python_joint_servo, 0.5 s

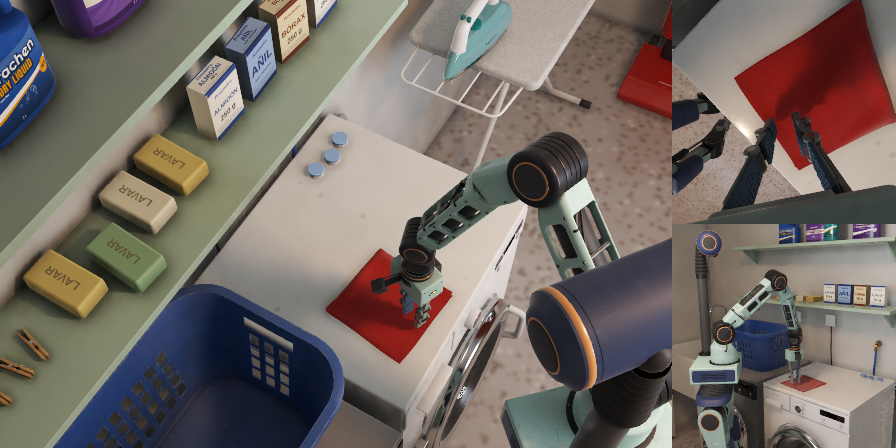R joints -15 44 21 115 -33 27 -53, 397 233 894, 0 0 -100, 92 39 0, 28. Torso joints 458. Camera -382 515 2478, 55 -9 -83, -23 -97 -4
arm.servo_j([-0.254, 0.759, 0.369, 2.011, -0.572, 0.470, -0.919])
arm.gripper.move(0.028)
torso.move(0.458)

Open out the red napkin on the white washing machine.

arm.servo_j([-0.218, 0.750, 0.411, 2.068, -0.686, 0.454, -1.113])
